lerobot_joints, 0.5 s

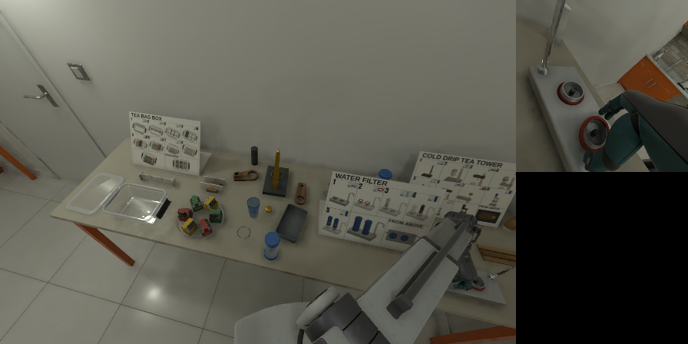R joints 59 74 167 -34 -89 116, 264 -567 55, 0 0 -100, -98 -18 0, 66, tips 15 7 122, 24 88 123, 6 88 123, -9 31 78, -19 32 70. Torso joints 715. Base. Head -2 48. Camera 32 166 914, 67 -2 -74, -4 -100 0
{"j1.pos": 58.8, "j2.pos": 73.9, "j3.pos": 167.2, "j4.pos": -34.1, "j5.pos": -89.2, "j6.pos": 116.2, "grip.pos": 71, "thumb_x.pos": 15.2, "thumb_y.pos": 6.8, "thumb_z.pos": 122.3, "index_x.pos": 23.9, "index_y.pos": 87.8, "index_z.pos": 123.1, "middle_x.pos": 6.1, "middle_y.pos": 87.7, "middle_z.pos": 123.1, "ring_x.pos": -9.0, "ring_y.pos": 31.1, "ring_z.pos": 78.4, "little_x.pos": -18.6, "little_y.pos": 32.4, "little_z.pos": 70.4, "t1.pos": 715.2, "forward.pos": 0.0, "left.pos": 0.0, "turn_left.pos": 0.0, "pan.pos": -2.0, "tilt.pos": 47.9}

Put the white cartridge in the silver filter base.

{"j1.pos": 59.3, "j2.pos": 75.1, "j3.pos": 162.7, "j4.pos": -34.3, "j5.pos": -89.8, "j6.pos": 115.2, "grip.pos": 71, "thumb_x.pos": 15.2, "thumb_y.pos": 7.1, "thumb_z.pos": 122.3, "index_x.pos": 23.9, "index_y.pos": 87.5, "index_z.pos": 123.1, "middle_x.pos": 6.1, "middle_y.pos": 87.7, "middle_z.pos": 123.1, "ring_x.pos": -9.0, "ring_y.pos": 30.9, "ring_z.pos": 78.0, "little_x.pos": -18.2, "little_y.pos": 32.7, "little_z.pos": 70.9, "t1.pos": 715.2, "forward.pos": -0.1, "left.pos": 0.1, "turn_left.pos": 0.0, "pan.pos": -2.0, "tilt.pos": 47.9}
